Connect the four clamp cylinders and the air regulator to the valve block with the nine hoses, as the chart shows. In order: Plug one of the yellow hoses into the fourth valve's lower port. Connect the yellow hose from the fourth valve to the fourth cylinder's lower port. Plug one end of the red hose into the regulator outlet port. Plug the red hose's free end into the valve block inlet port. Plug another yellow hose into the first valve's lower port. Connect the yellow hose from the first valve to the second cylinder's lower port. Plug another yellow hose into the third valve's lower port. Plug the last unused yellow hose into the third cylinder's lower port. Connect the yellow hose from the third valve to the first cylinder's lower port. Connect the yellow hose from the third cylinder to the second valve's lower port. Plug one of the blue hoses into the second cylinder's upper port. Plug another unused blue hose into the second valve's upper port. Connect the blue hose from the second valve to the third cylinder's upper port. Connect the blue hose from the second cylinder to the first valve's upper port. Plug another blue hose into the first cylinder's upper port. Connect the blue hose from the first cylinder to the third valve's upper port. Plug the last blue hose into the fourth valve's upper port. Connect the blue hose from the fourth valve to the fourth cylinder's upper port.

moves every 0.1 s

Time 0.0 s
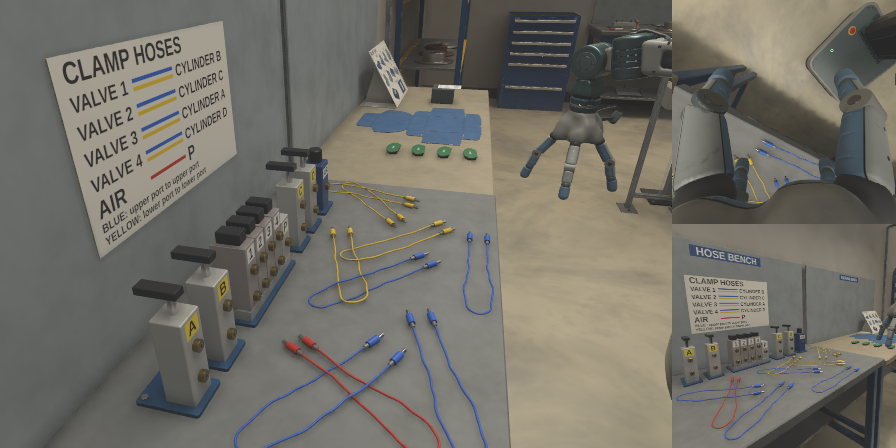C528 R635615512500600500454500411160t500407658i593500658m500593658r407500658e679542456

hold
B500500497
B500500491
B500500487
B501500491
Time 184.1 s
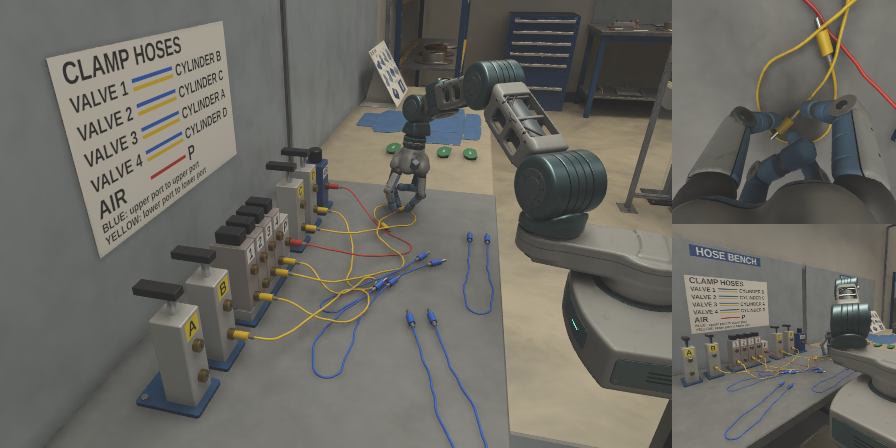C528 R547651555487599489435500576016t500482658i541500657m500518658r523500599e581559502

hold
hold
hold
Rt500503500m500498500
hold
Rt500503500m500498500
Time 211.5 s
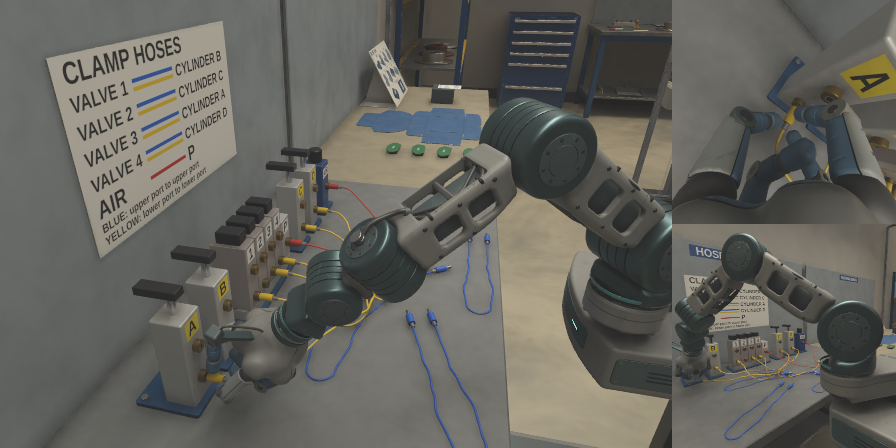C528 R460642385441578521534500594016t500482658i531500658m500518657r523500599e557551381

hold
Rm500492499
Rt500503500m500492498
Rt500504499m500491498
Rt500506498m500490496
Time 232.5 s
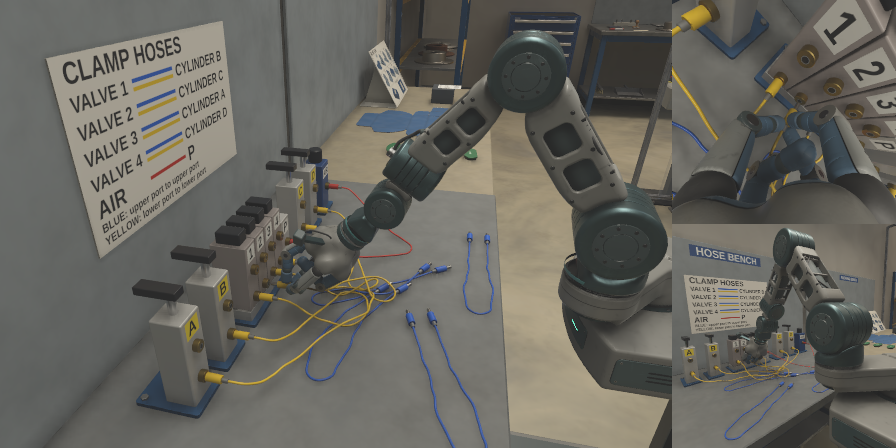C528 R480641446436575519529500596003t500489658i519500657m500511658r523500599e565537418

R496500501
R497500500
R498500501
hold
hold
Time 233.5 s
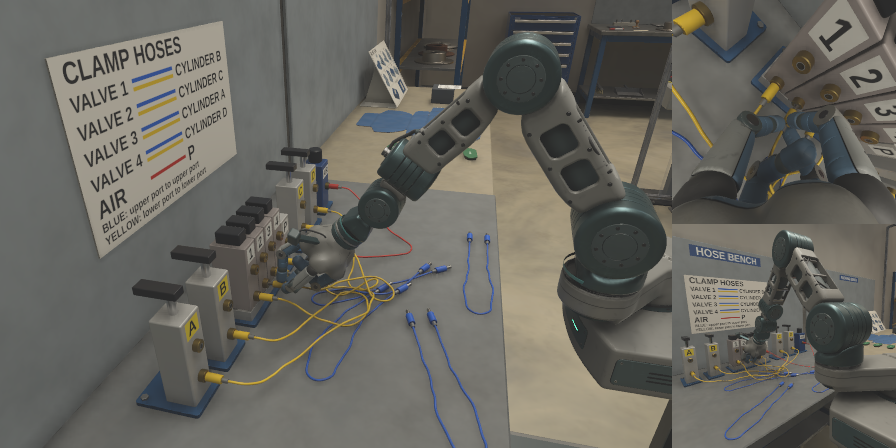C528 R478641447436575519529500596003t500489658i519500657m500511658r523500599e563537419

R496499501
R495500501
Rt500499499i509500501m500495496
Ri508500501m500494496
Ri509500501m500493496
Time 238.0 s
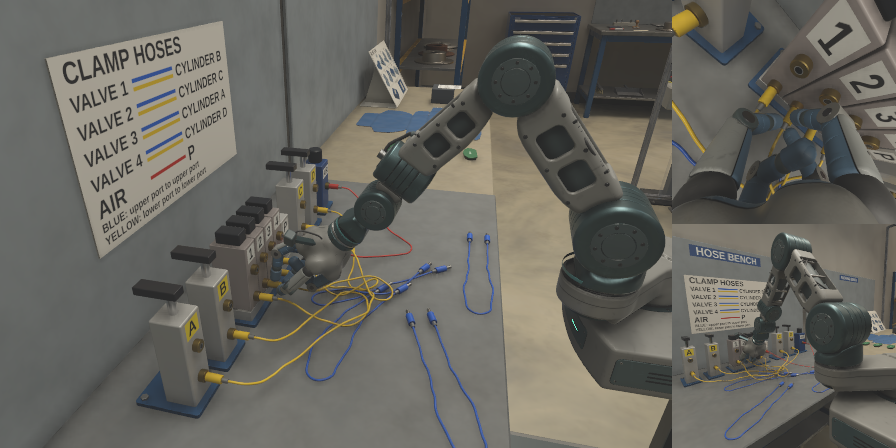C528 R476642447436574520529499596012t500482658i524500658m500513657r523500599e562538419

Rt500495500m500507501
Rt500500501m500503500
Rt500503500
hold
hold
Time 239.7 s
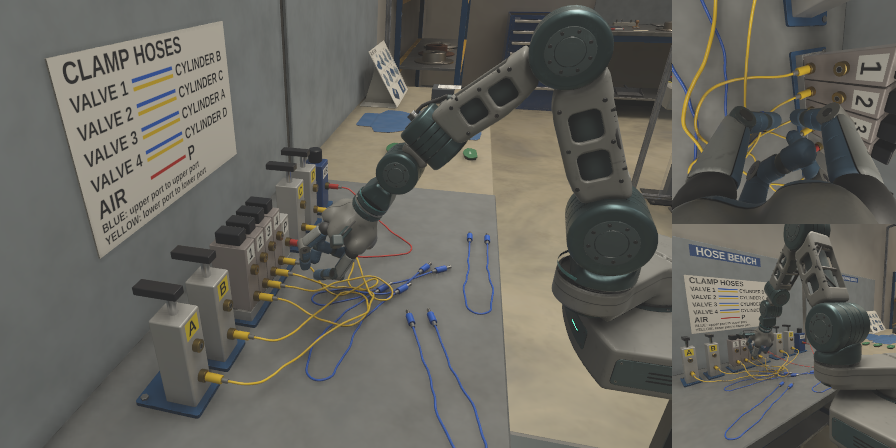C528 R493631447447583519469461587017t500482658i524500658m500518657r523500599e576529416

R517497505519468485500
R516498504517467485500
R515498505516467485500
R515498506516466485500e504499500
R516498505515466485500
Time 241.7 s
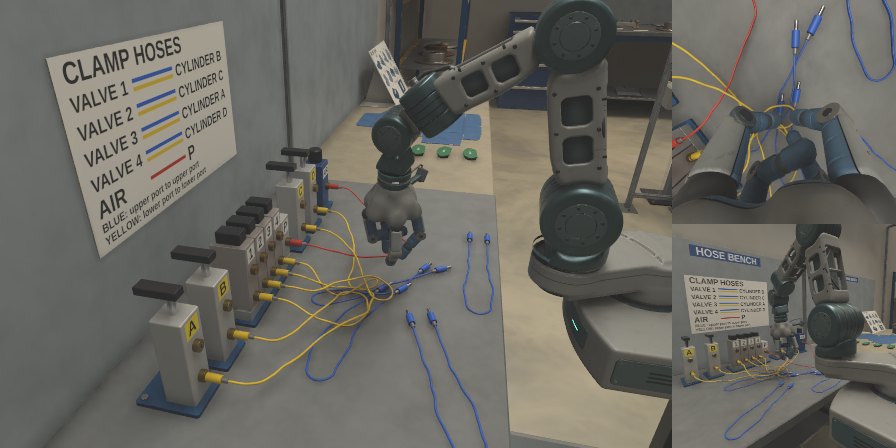C528 R527631457502599513515513402017t500482658i524500658m500518657r523500599e581525425

R516505505497462487500
R515508505496463488500
R512514504497470490500
R509519503498478493500
R505519501498488496500
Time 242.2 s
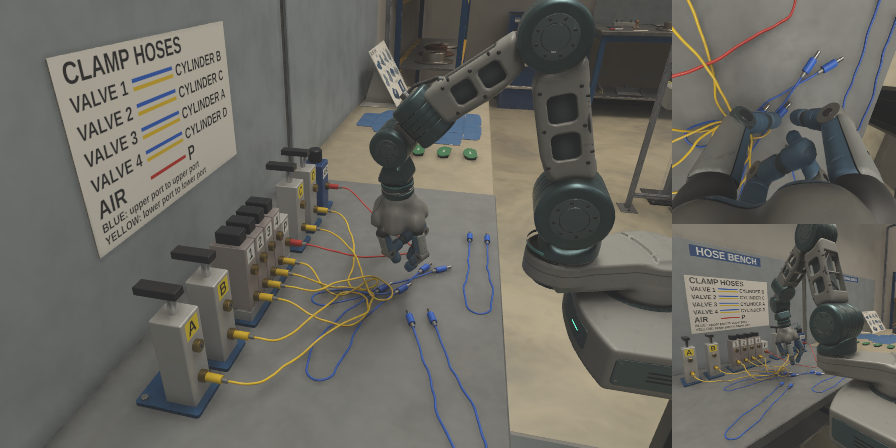C528 R534638459513598512564501423017t500482658i524500658m500518657r523500599e577526430

R502516500
R500510500500500500500
hold
R500500500
hold
hold
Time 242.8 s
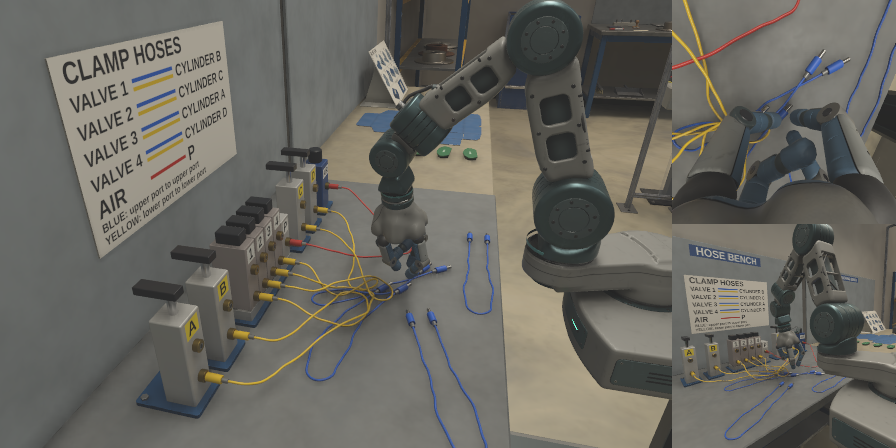C528 R534641459513598512565500424017t500482658i524500658m500518657r523500599e574527432

Ri506500499
hold
Ri507500499
Ri509500500
Ri510500501
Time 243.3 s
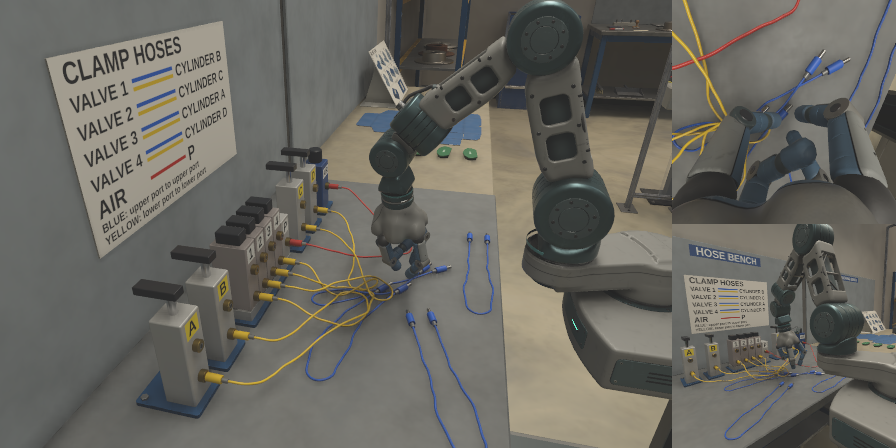C528 R534641459513598511565500424017t500482658i534500657m500518657r523500599e574527432

Ri509500501
hold
hold
hold
R500506500
R499512500500499500500
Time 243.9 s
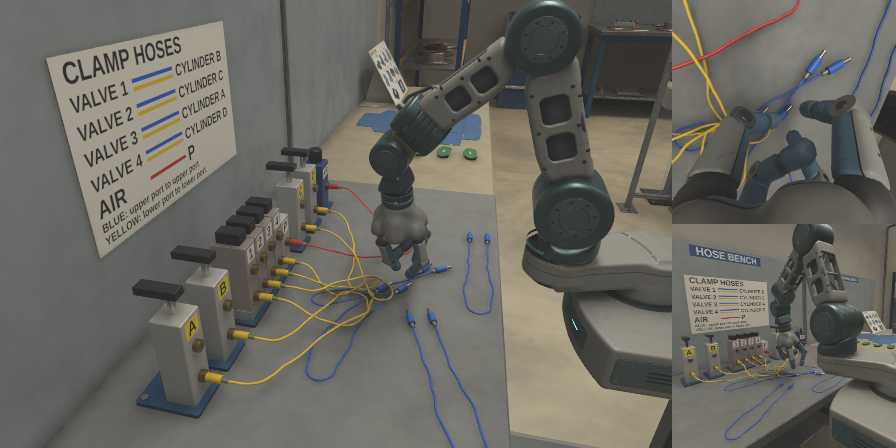C528 R534642459513598512565500424017t500482658i541500658m500518657r523500599e573527432

R499517500
R499518501
R500515500
R500511500
R500506500
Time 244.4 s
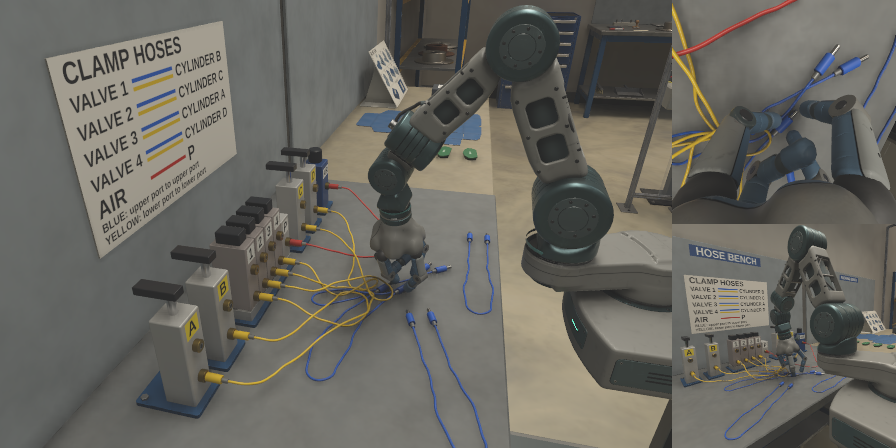C528 R534650460513598511566500425017t500482658i541500658m500518657r523500599e567530434

R500503500
R500501500
R500501500
hold
hold
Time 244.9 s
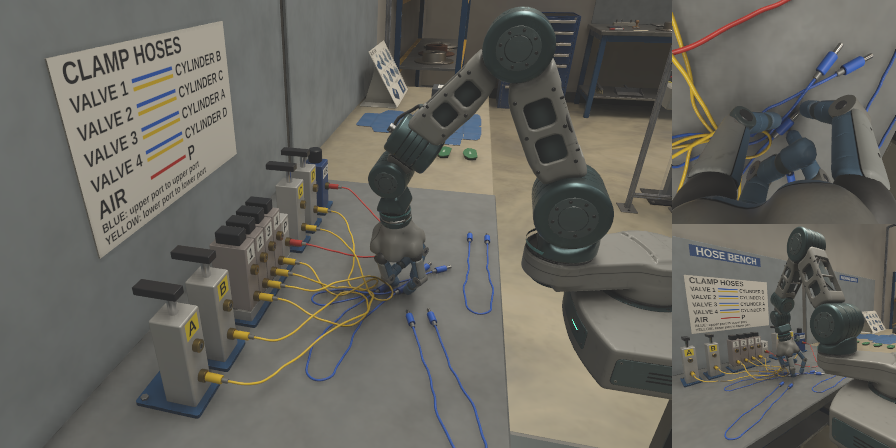C528 R534651460513598512566500425017t500482658i541500658m500518657r523500599e566530435

hold
Rt500503501m500498500
hold
Rm500498500
Rt500504499m500498500
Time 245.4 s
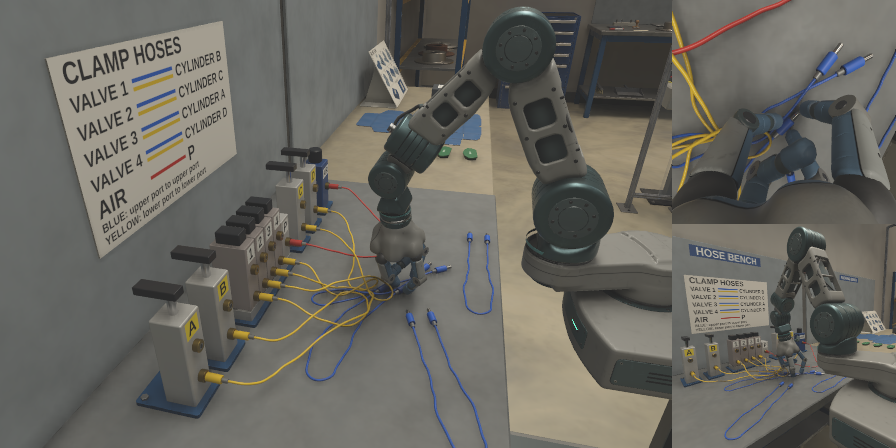C528 R534651460513598512566500425012t500485659i541500658m500516657r523500599e566530435

Rt500504499m500498500
Rm500498500
Rm500498500
Rm500498500
Rm500498500
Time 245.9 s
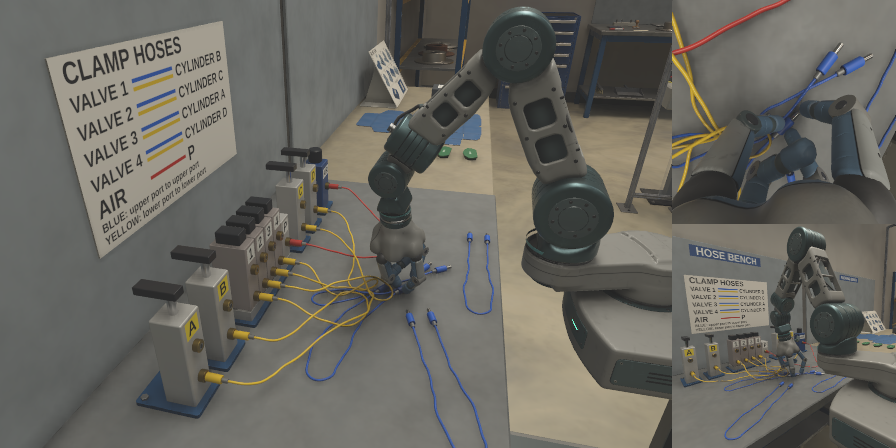C528 R534651460513598512566500425006t500488658i541500658m500514657r523500599e566530435

Rm500498500
Rm500498500
Rm500498500
Rt500501499m500498500
R501500500500501500500m500497500
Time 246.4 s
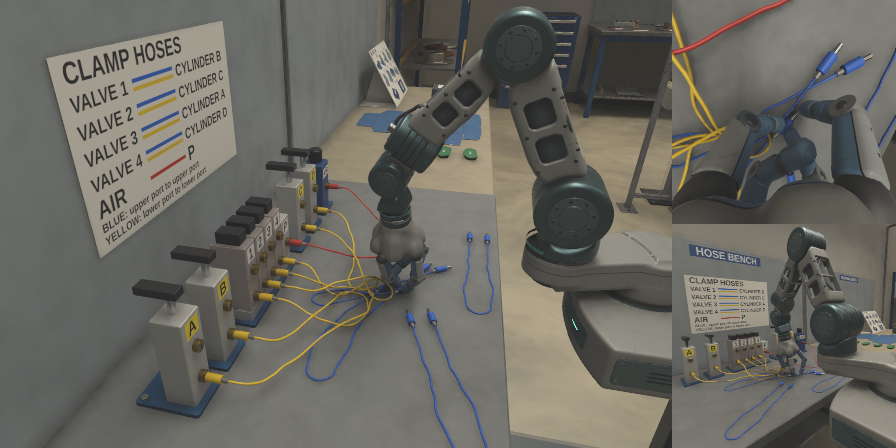C528 R534651460513598512566500425005t500488658i541500658m500513658r523500599e566530435

R503500499500504500500
R507500497500511501500m500497499
R512500495499519501500m500498499
R516500493499524501500m500501500
R517500493499525501500t500501500m500502500
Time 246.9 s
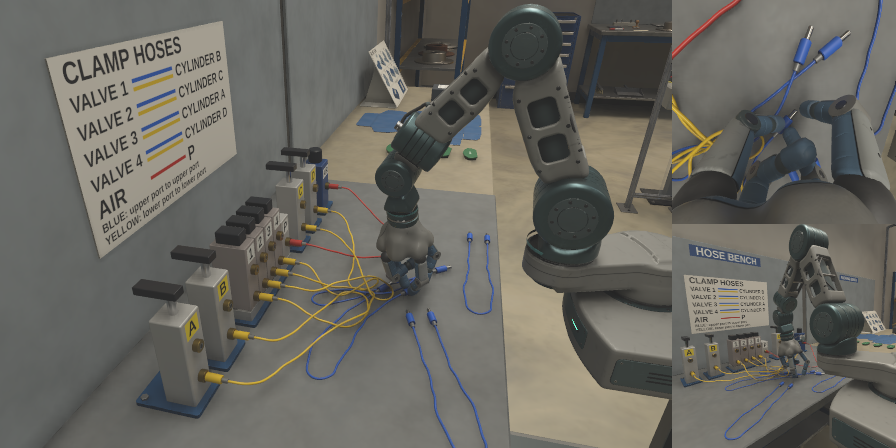C528 R538651457514599508545500411004t500488657i541500658m500511658r523500599e569529434

R517500493499525501500
R516500493499525500500t500500501m500499499
R516500493500526499500t500499501
R516501492500526499500t500498501m500497499
R516501493500525499500m500497499e507499495
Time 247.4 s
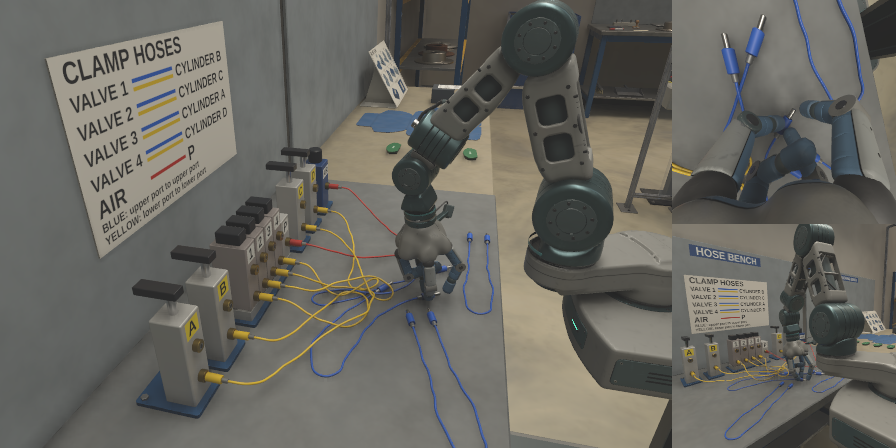C528 R547651453515599500500500400004t500488658i541500658m500512658r523500599e574528433

R516500493499525499500t500499500m500497499e507500492
R514500494499522499500t500500499m500499499e506500492
R511500496500516498500e504501493
R506500498500509498500t500502498m500502500e502501495
R502500499t500503499m500503501
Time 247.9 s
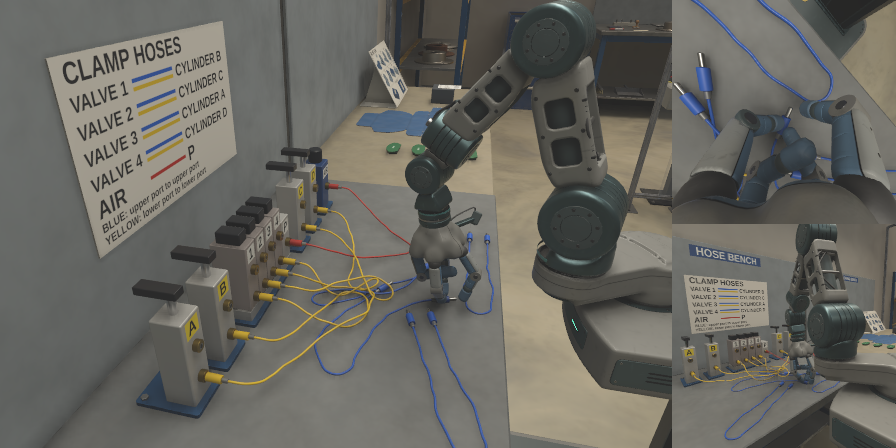C528 R553651451517598494466500406004t500488657i541500658m500511657r523500599e577528429

Rt500504499m500504502
R500500500500500500500t500503500
Rt500502501m500500501
Rt500497500m500503501
R500501500m500502500
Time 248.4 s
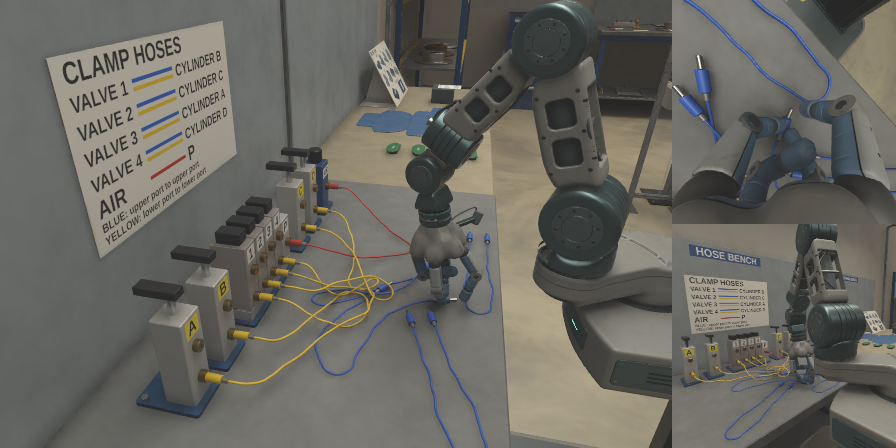C528 R554651450517598494466500406004t500491657i541500658m500514659r523500599e577528429

hold
Rt500497500m500501500
Rt500497500
Rt500496500m500500499
Rt500498500
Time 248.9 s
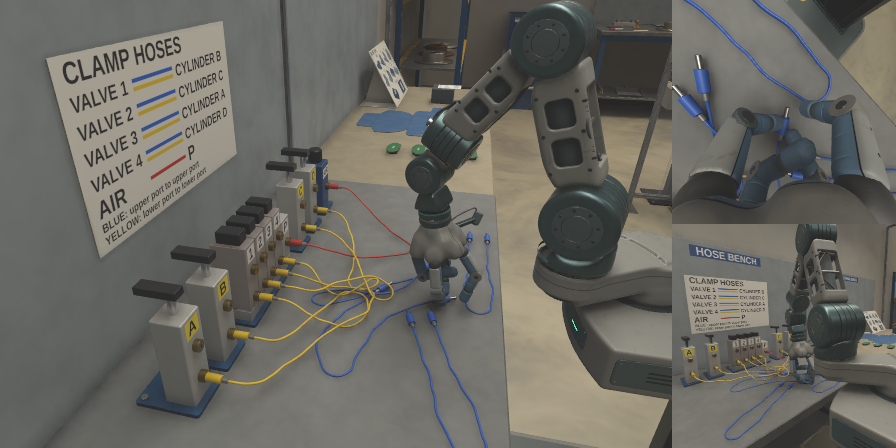C528 R554651450517598494466500406012t500485656i541500658m500516658r523500599e577528429

Rt500498501
Rm500501500
Rm500502500
Rt500499500
hold
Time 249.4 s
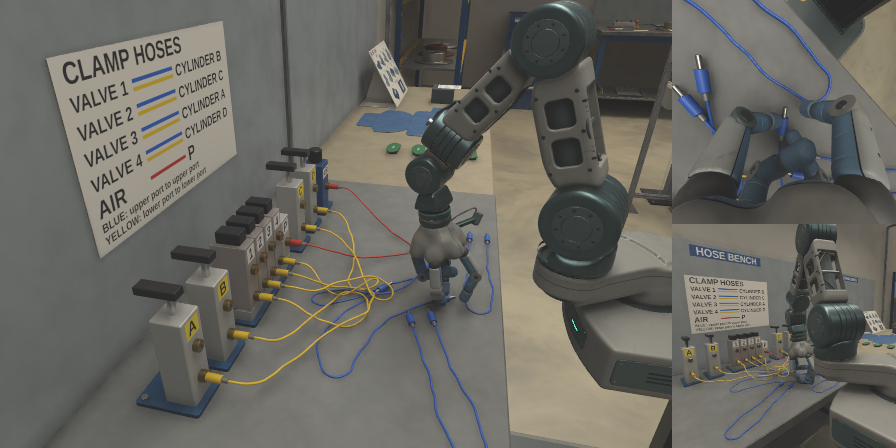C528 R554651450517598494466500406015t500483657i541500658m500517658r523500599e577528429

hold
hold
hold
R500498500
R500489500500499500500
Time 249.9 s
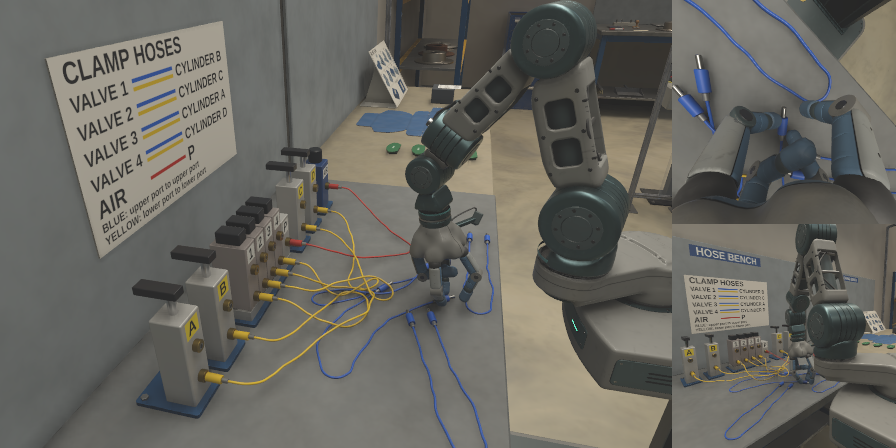C528 R554651450517598494466500406016t500482657i541500658m500518658r523500599e577528429

R499481500500495501500e514495485
R497482499500485503500
R495488497500475504500
R494494498500469503500e507498487
R494497498500469503500
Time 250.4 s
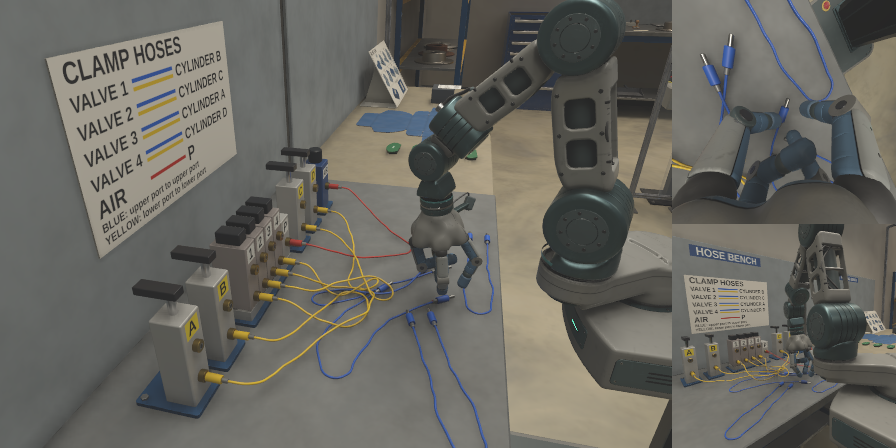C528 R552643450513599499497499400016t500482657i541500658m500518658r523500599e583526422

R495499497500473503500
R496500498501479502500
R498500499501485501500
R498500499500490501500
R499500500
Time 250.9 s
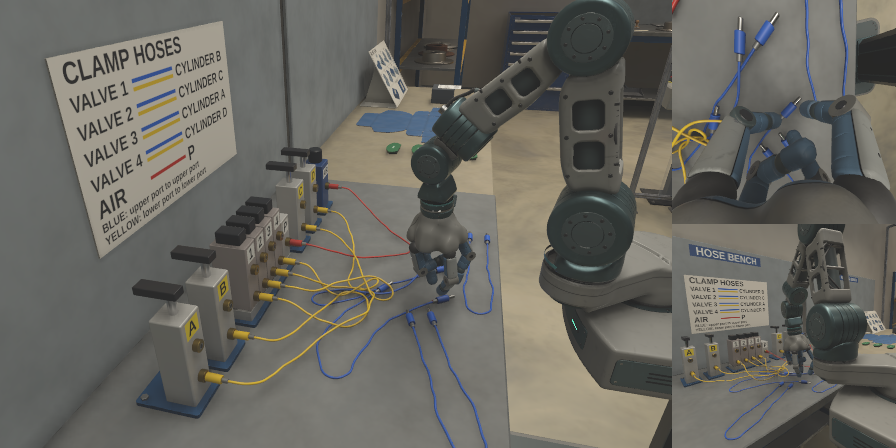C528 R550643449509600503533500405016t500482657i541500658m500518658r523500599e585525420

hold
hold
R500505500500499500500
R500511500500498500500
R499515500500497500500e488505502
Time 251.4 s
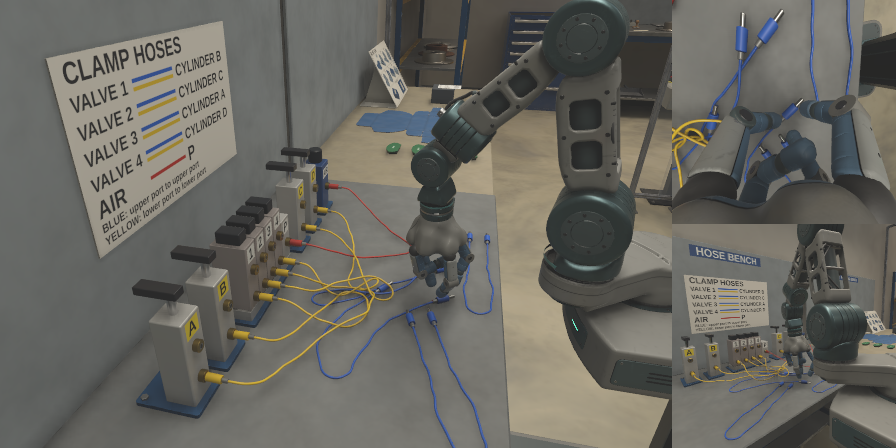C528 R549645449509600503535500406016t500482657i541500658m500518658r523500599e583526421

R499517500
R500514500
R500509501
R500505500
R501503499
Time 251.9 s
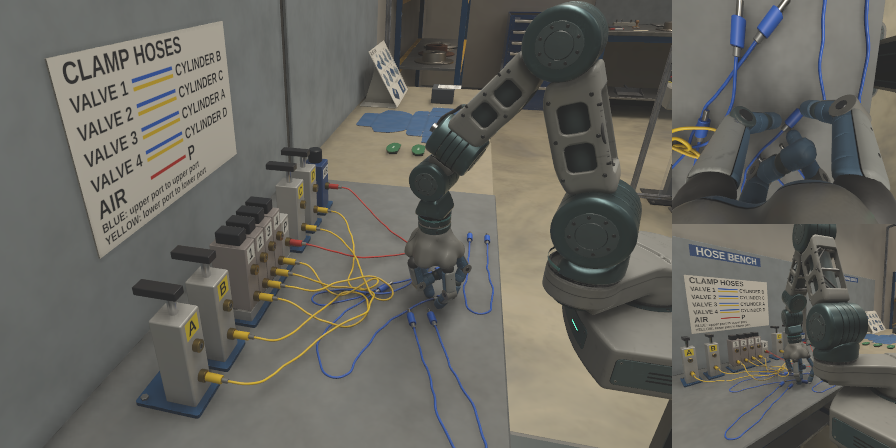C528 R549652449509600503536500407016t500482657i542500658m500518658r523500599e578528423

R500502500i499500499
hold
Ri498500500
R500501500
Ri497500501
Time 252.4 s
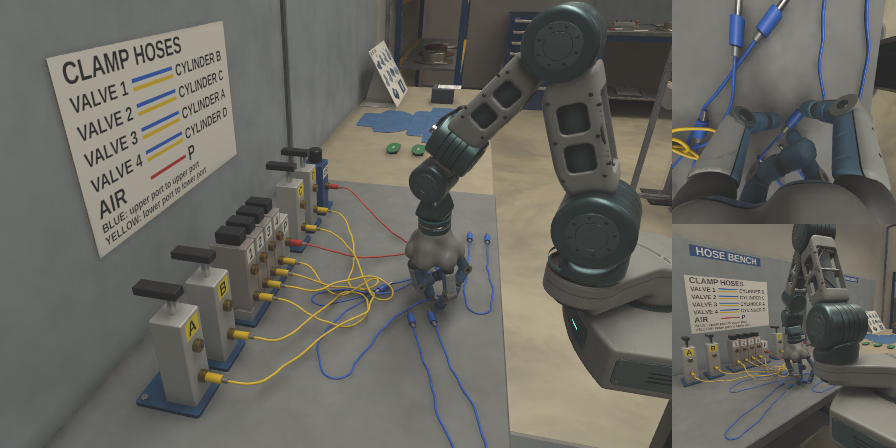C528 R549652449509599504536500407016t500482657i541500657m500518658r523500599e578528423

Rt500506500i497500501m500494500
Ri497500501
Rm500493499
Ri497500500m500492498
Rt500501500i498500499m500491497
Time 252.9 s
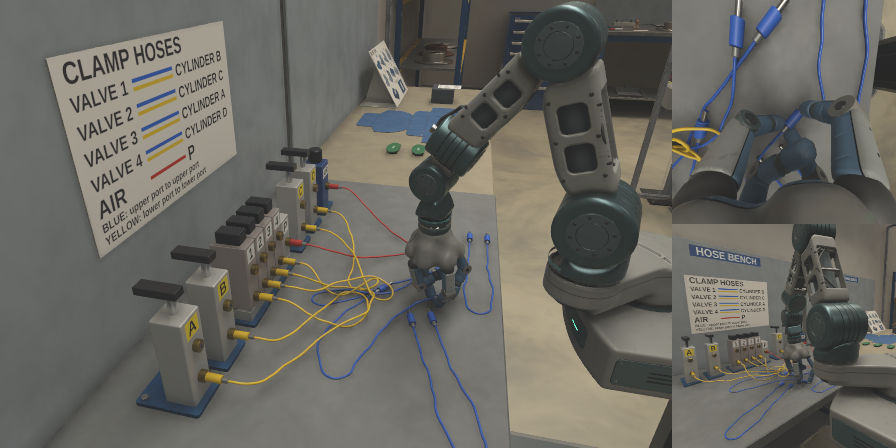C528 R549652449510599504536500407005t500487658i541500658m500512658r523500599e578528423

Rt500502500m500490496
R500502499500500501500t500504499i498500498m500488494
Rt500506498m500488493
Rt500509496m500488493
R500501500t500511495
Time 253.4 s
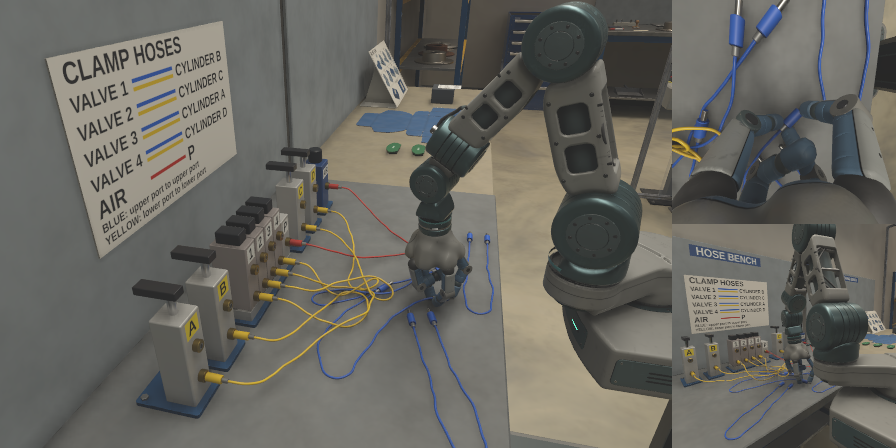C528 R549652449509599504536501407003t500486659i540500656m500508657r523500599e578528423

hold
hold
R500500500t500502498i501500502m500497498
R500499500t500503497m500496497
R500496500t500504496i499500502m500494496
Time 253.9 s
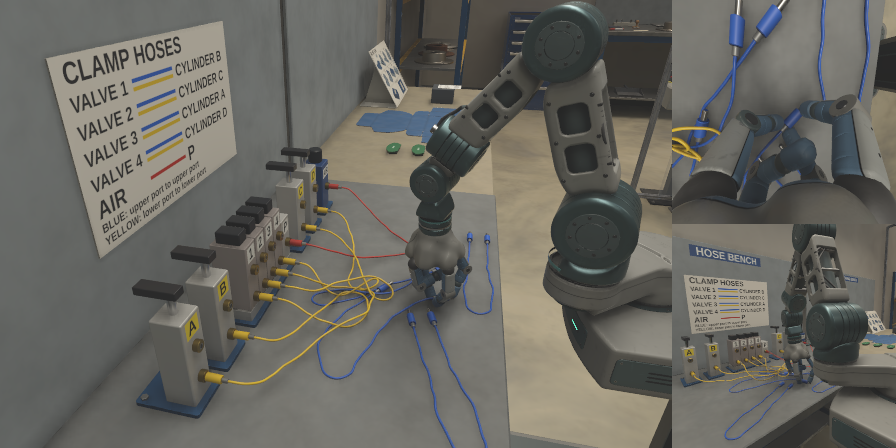C528 R549652449509600504536500407004t500487658i541500658m500510657r523500599e578528423

R500492500t500506496i500500502m500492495
R500480500t500507496i499500500m500490494
R500471500t500508497i500500499m500488493
R500471500
R500479500
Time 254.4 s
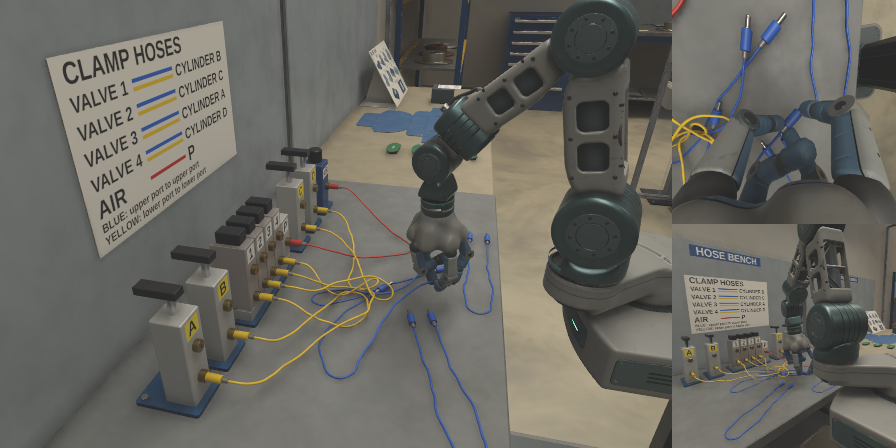C528 R549641449508600504536501407003t500488657i541500658m500510656r523500599e586525418

R500489500
hold
hold
hold
Rt500501500i493500501m500496499
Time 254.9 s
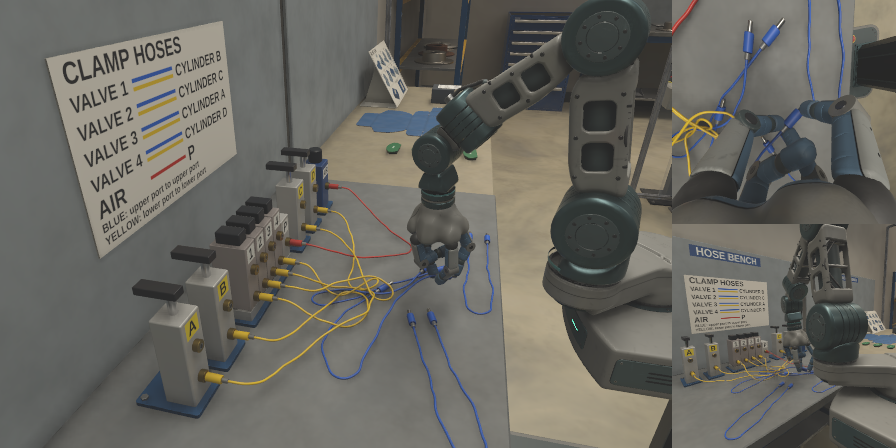C528 R549638449509600504536500407003t500488657i541500658m500510657r523500599e588525417

Rt500502501m500494499
Rt500503500i494500501m500492498
Rt500506498i493500501m500490496
Rt500507496i493500501m500489494
Rt500509494i492500500m500490494
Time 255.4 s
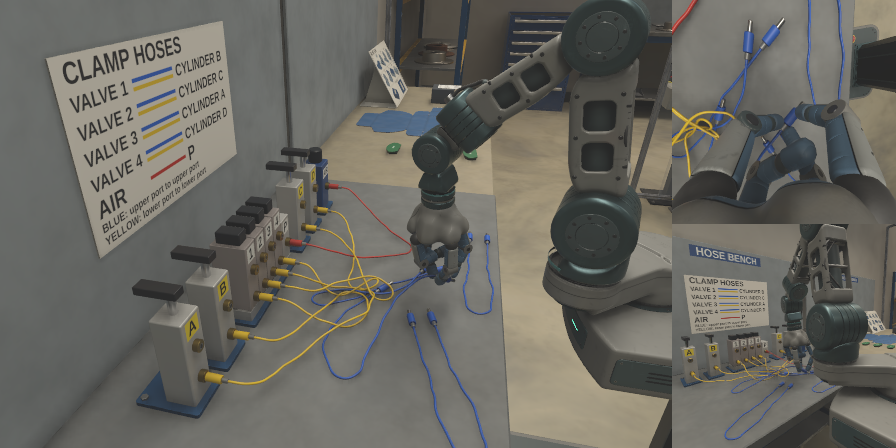C528 R549638449509600504536500407003t500487659i533500660m500509658r523500599e588525417

hold
hold
hold
hold
R498491494501507502500
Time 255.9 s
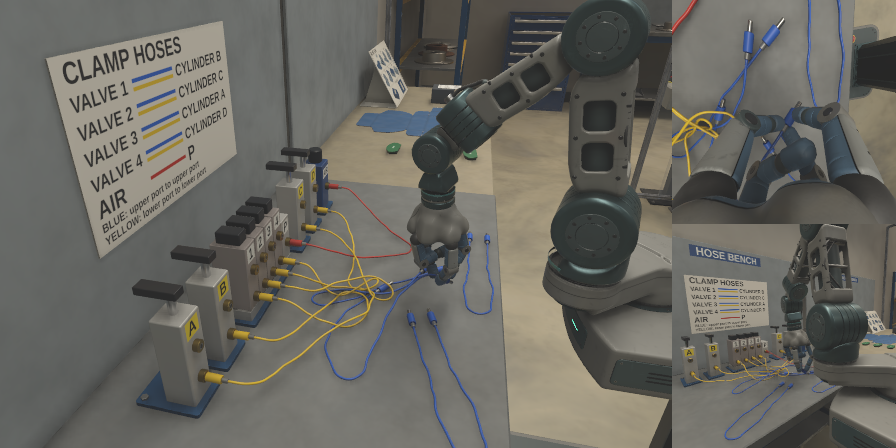C528 R549638449509600504536500407003t500488657i528500660m500510658r523500599e588525417

R496482487501516504500
R494471477502526507500
R493465470502533509500
R492462466502536510500
R491464465501537510500
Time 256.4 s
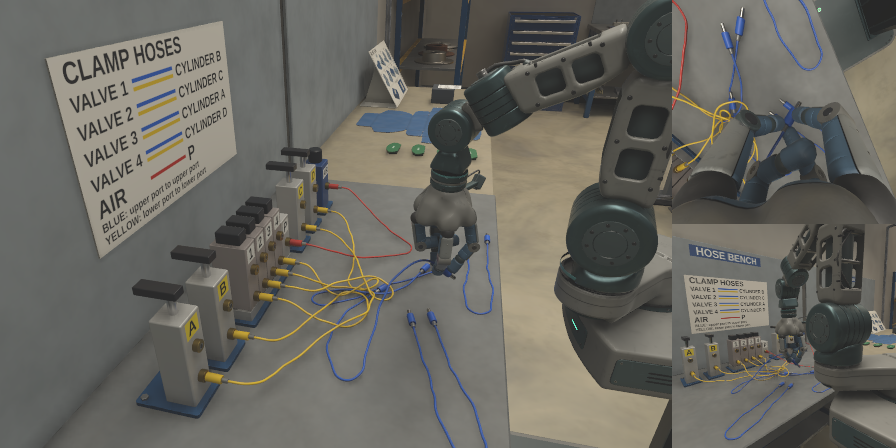C528 R546623436498600506489506401003t500488657i528500660m500510658r523500599e604524403

R489468465499538510500
R488472463497538511500
R485477461496537511500
R484482459496537511500
R481487458495537512500
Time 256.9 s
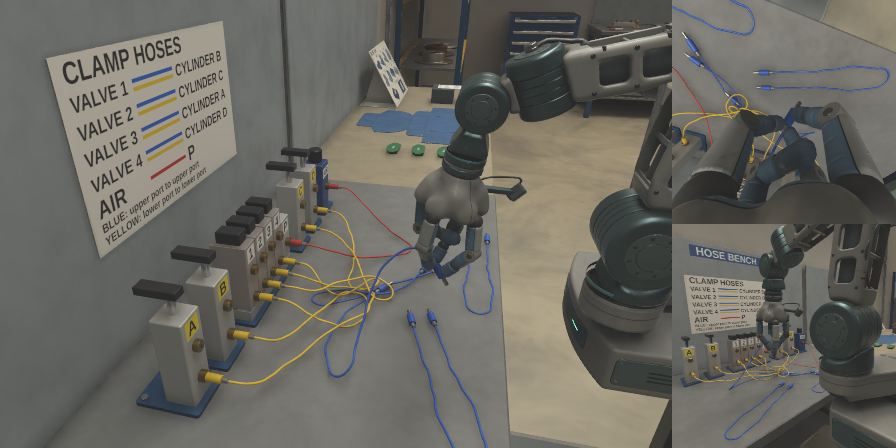C528 R539610416483598509429494430003t500488657i528500660m500510658r523500599e617525395

R480491457493537512500
R479495456492536513500e499498491
R477498455491536513500e495498489
R477500456490536513500
R475501461489535513500
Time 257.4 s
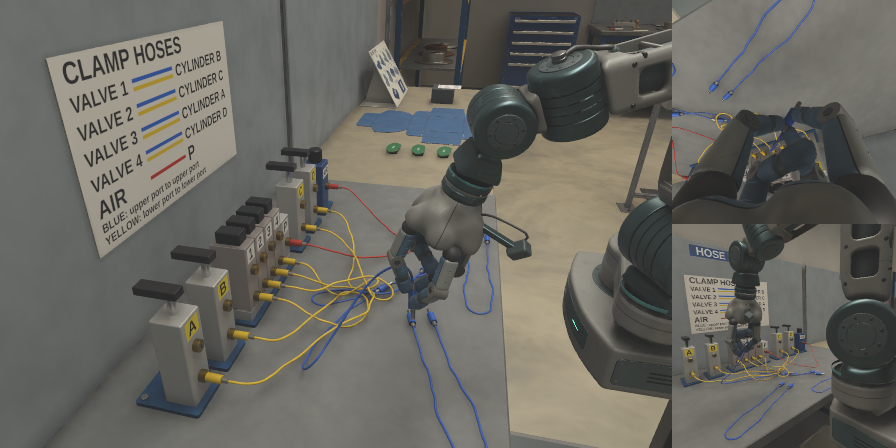C528 R527607393468594512405469491003t500488657i528500660m500510658r523500599e616524391

R474502467488534514500
R474503473487534514500
R474504483486534514500
R473506494485533515500
R472508508484533515500
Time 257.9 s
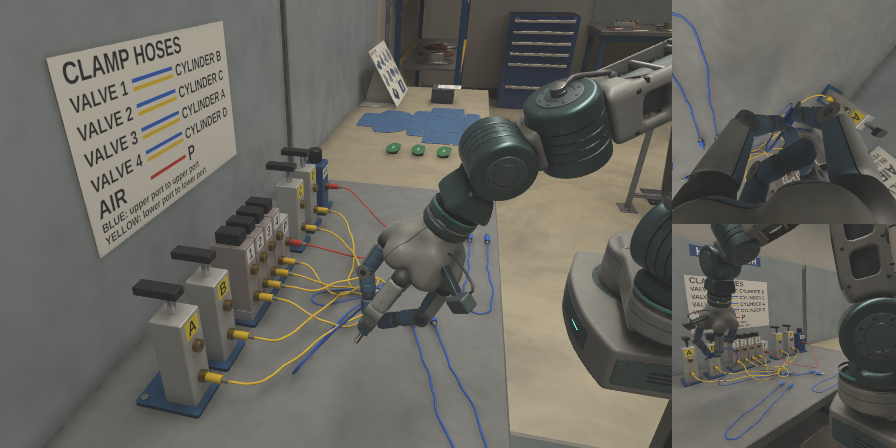C528 R513609381454588515429454554003t500488657i528500660m500510658r523500599e607525385

R471510520483532515500
R469512528482532515500
R469514529481531515500
R470515529480530515500
R470517530479529516500
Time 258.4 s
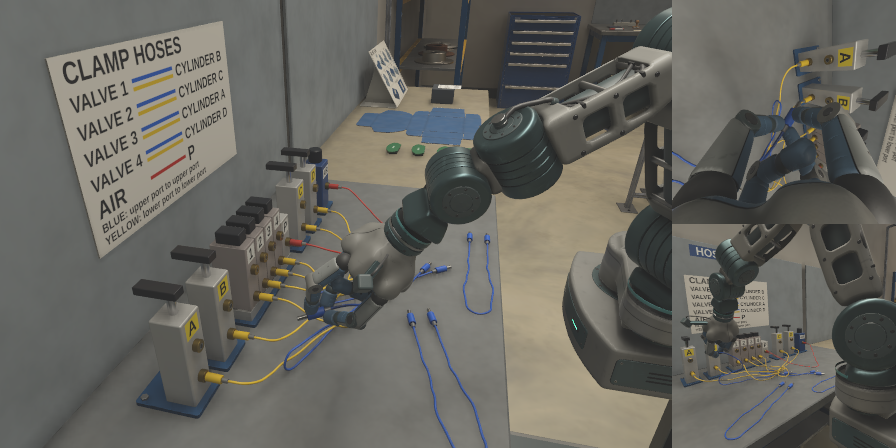C528 R496615393442579517484468593003t500488657i528500660m500510658r523500599e596527387

R467520531478529516500
R465522530479527515500
R465521525484519511500e466517508
R469518519491510507500
R477513512496504504500
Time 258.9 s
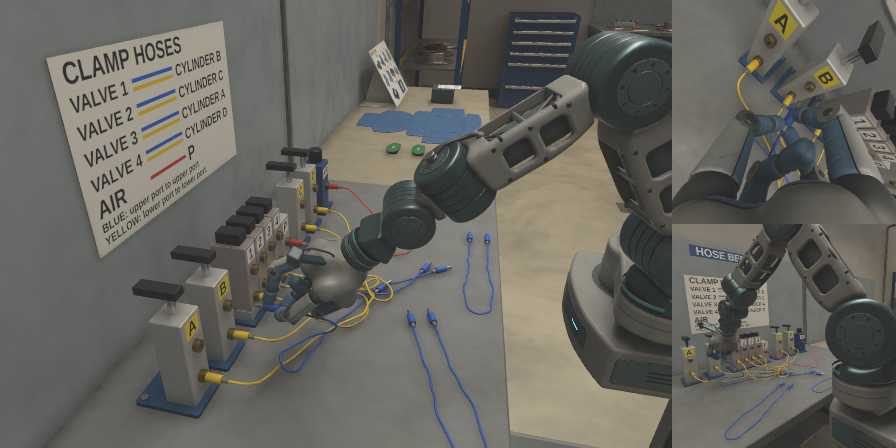C528 R479625405433572519526499597003t500488657i528500660m500510658r523500599e580535390

R483509508
R491504504
hold
hold
hold
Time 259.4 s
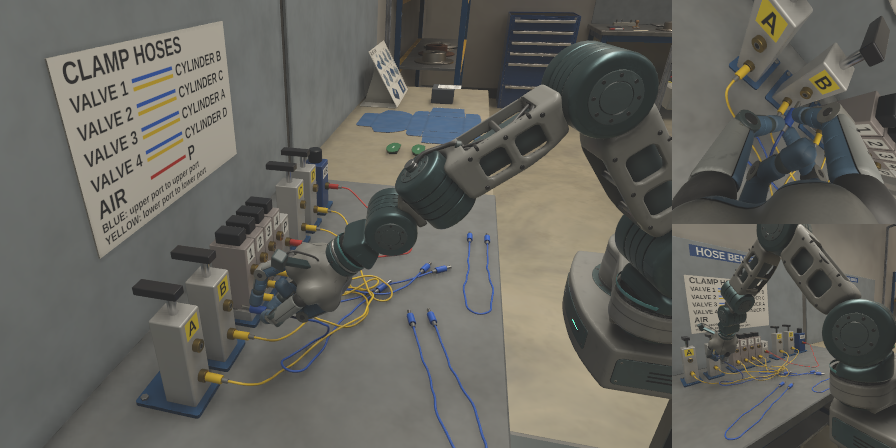C528 R474627407432571519527500596003t500488657i528500660m500510658r523500599e575537392

hold
R496500502499502496500
R491500503498504493500
R490500504499504493500
R494500502499502495500
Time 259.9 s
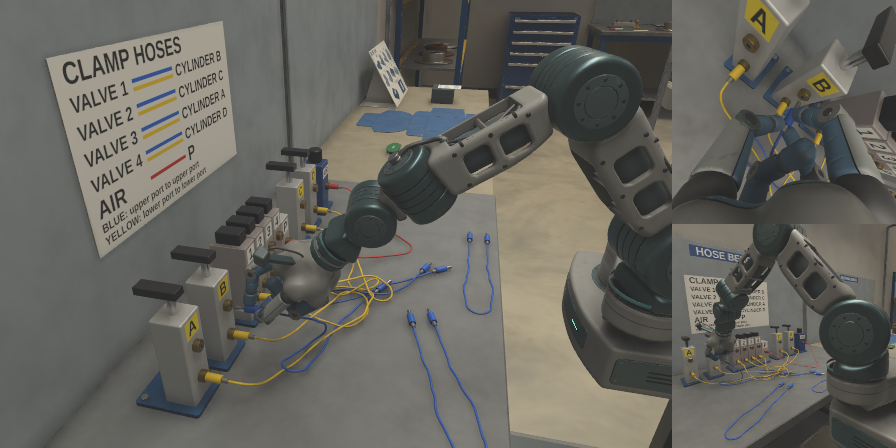C528 R471628408439576520531499595003t500488657i528500660m500510658r523500599e572538392

R498499501
hold
hold
hold
R498499500500501500500
R497499500
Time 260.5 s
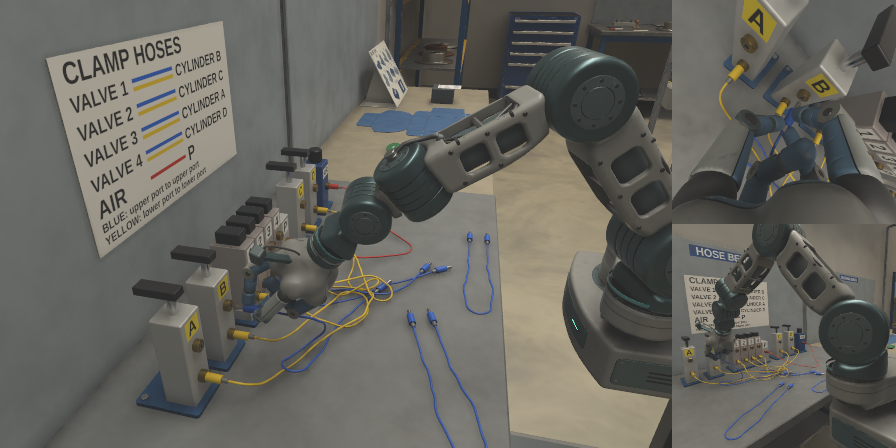C528 R471627408440577520532500595003t500488657i528500660m500510658r523500599e571538392

R496500501
R497500501
R497499501
R497499501
R496500502
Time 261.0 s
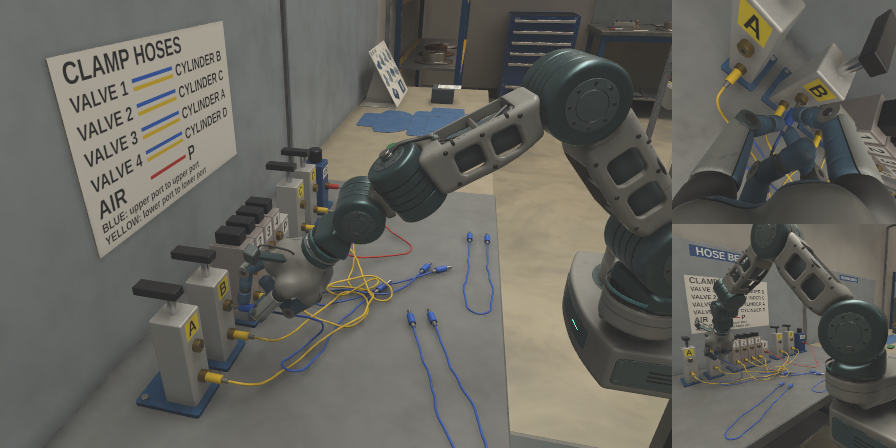C528 R469627408440577521532500595003t500488657i528500660m500510658r523500599e569539392

hold
R498500500
hold
hold
hold
R499500501
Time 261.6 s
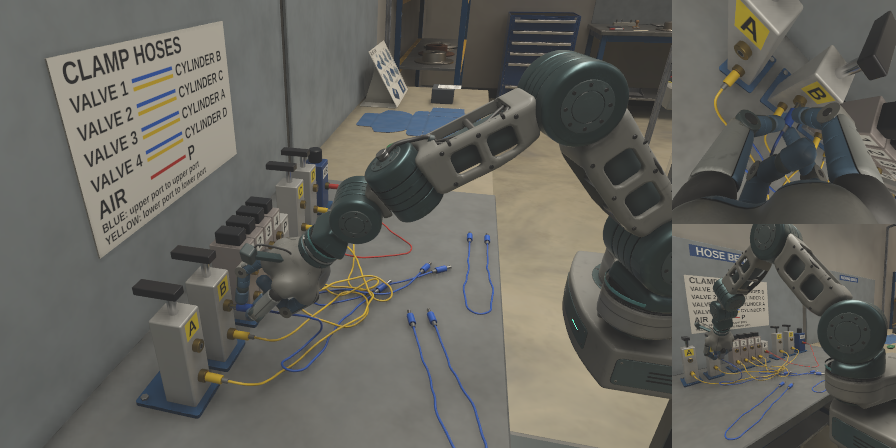C528 R468627409440577521532500595003t500488657i527500660m500510658r523500599e569540393

R497500501
R496500501
R496500501
R496500502
R495499502t500500501m500496497
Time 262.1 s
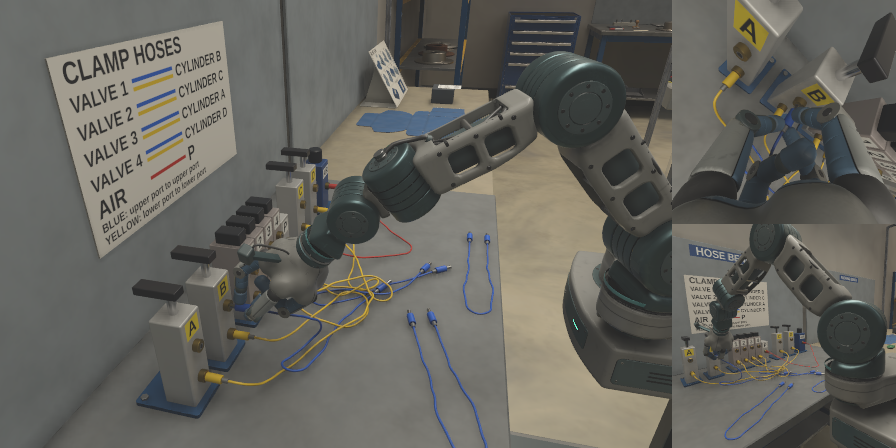C528 R467627409440577521532500595003t500488657i527500660m500510658r523500599e568540393

hold
Rt500501501m500494496
Rt500503500i497500499m500492495
Rt500504499i495500499m500490494
Rt500505497i495500498m500488493
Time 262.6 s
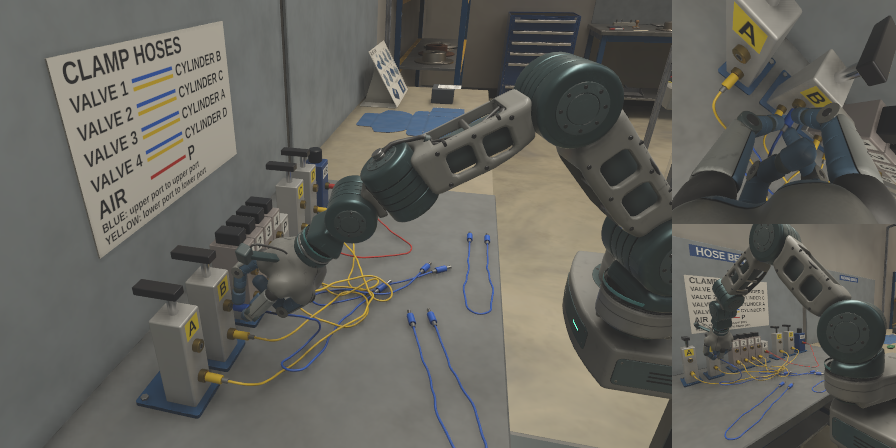C528 R467627409440577520532500595003t500487659i526500659m500510657r523500599e568540393

Rt500510495i495500498m500486492
Rt500512494
Rt500514494
Rt500516493
Rt500517492m500486492
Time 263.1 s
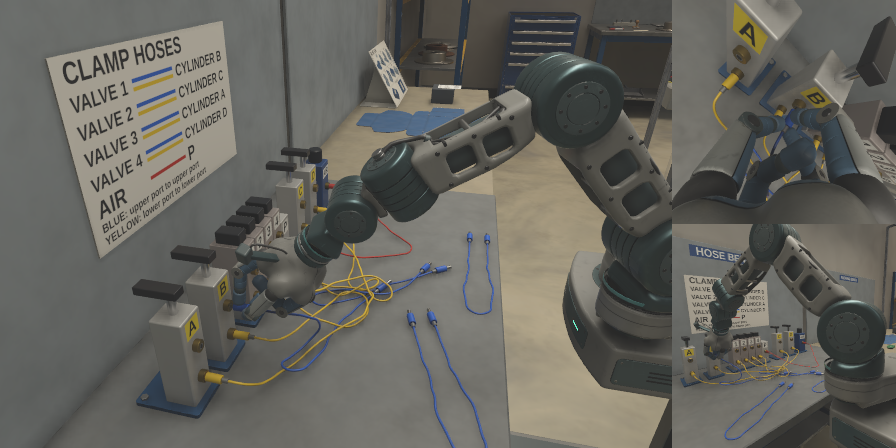C528 R467627409440577520532500595002t500490658i525500659m500511657r523500599e568540393

Rt500517491m500486492
hold
hold
hold
hold
R497500503
